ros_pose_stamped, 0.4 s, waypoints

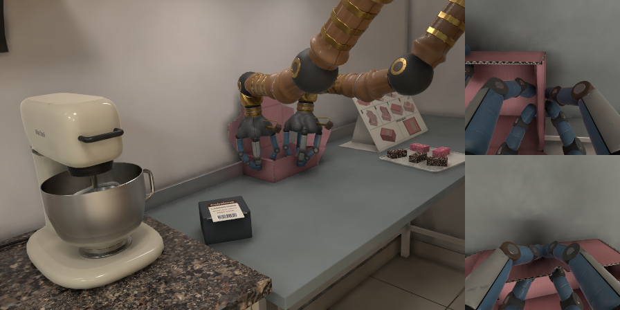R 701 -111 901, 2 21 -98, 71 68 16, 2, tips 0 -9 177, 9 0 178, -1 12 177, -13 1 178. L 775 21 914, 1 -5 -100, -69 72 -4, 23, tips 0 17 176, 26 -1 175, 0 -26 176, -15 2 176. Base. Camera -216 995 1351, 73 -63 -27, -67 -74 -8
right_pose: {position: {x: 0.7009, y: -0.1105, z: 0.9014}, orientation: {x: -0.386, y: -0.917, z: -0.100, w: 0.031}}
right_gripper: {position: 0.0021}
right_thumb: {thumb_x: 0.0000, thumb_y: -0.0095, thumb_z: 0.1771}
right_index: {index_x: 0.0092, index_y: -0.0001, index_z: 0.1777}
right_middle: {middle_x: -0.0011, middle_y: 0.0122, middle_z: 0.1769}
right_ring: {ring_x: -0.0126, ring_y: 0.0005, ring_z: 0.1777}
left_pose: {position: {x: 0.7747, y: 0.0207, z: 0.9140}, orientation: {x: 0.374, y: -0.927, z: 0.027, w: 0.007}}
left_gripper: {position: 0.0235}
left_thumb: {thumb_x: 0.0000, thumb_y: 0.0170, thumb_z: 0.1762}
left_index: {index_x: 0.0260, index_y: -0.0009, index_z: 0.1754}
left_middle: {middle_x: 0.0003, middle_y: -0.0260, middle_z: 0.1756}
left_ring: {ring_x: -0.0146, ring_y: 0.0023, ring_z: 0.1761}
base: {forward: 0.0000, left: 0.0000, turn_left: 0.000}

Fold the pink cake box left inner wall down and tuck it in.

right_pose: {position: {x: 0.7014, y: -0.1098, z: 0.8973}, orientation: {x: -0.386, y: -0.916, z: -0.100, w: 0.031}}
right_gripper: {position: 0.0000}
right_thumb: {thumb_x: -0.0010, thumb_y: 0.0085, thumb_z: 0.1651}
right_index: {index_x: -0.0218, index_y: 0.0009, index_z: 0.1537}
right_middle: {middle_x: 0.0069, middle_y: -0.0008, middle_z: 0.1699}
right_ring: {ring_x: 0.0034, ring_y: -0.0065, ring_z: 0.1687}
left_pose: {position: {x: 0.7741, y: 0.0199, z: 0.9125}, orientation: {x: 0.374, y: -0.927, z: 0.027, w: 0.007}}
left_gripper: {position: 0.0003}
left_thumb: {thumb_x: 0.0000, thumb_y: 0.0088, thumb_z: 0.1718}
left_index: {index_x: 0.0168, index_y: -0.0008, index_z: 0.1715}
left_middle: {middle_x: -0.0003, middle_y: -0.0171, middle_z: 0.1719}
left_ring: {ring_x: -0.0010, ring_y: 0.0013, ring_z: 0.1680}
